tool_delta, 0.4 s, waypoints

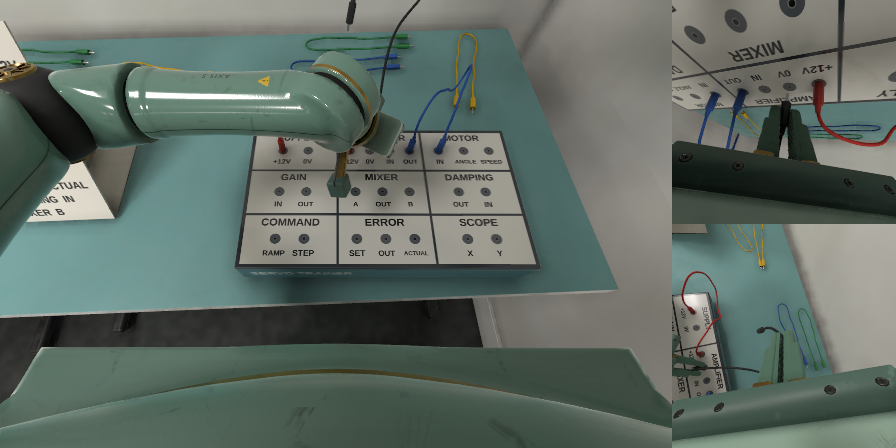R 69 155 478, -54 74 40, 7 -44 90, 2. L 60 390 334, 30 80 51, -87 0 50, 11. Base. Head 0 66. Camera 499, 0 91 40, 100 0 0

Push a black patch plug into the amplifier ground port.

R499500501500500498498 L500501504500500500490 B500500500
